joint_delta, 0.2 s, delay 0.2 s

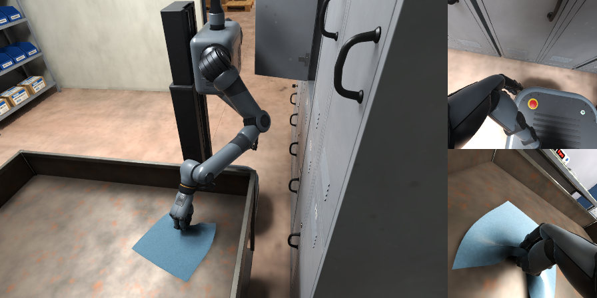R joints 39 -4 130 111 -17 -50 -16, 7 -578 612, 0 -1 -100, -33 -95 1, 0, tips 18 40 122, 24 57 124, 6 55 123, -13 42 57. L joints -42 16 -21 98 23 -44 45, 153 178 442, -32 -65 -69, -65 -38 66, 96, tips 17 13 122, 29 -106 123, 6 -107 125, -18 -107 121. Torso joints 561. Camera 328 -1198 1501, -18 77 -62, 98 19 -6

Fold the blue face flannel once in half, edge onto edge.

R492524491492477455503500t500503499i500497500m500500501r500501499 L499500500501499500500500
